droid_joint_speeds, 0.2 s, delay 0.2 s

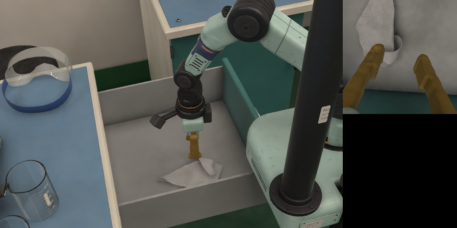R joints -55 47 103 0 29 -25, 235 249 76, 0 -1 -100, 99 -17 0, 44. Torso joints 580. Camera -449 408 889, 70 -11 -71, -23 -97 -7

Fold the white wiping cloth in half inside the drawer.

[0.02, 0.04, 0.06, 0.00, -0.11, -0.02, 0.56, 0.000]
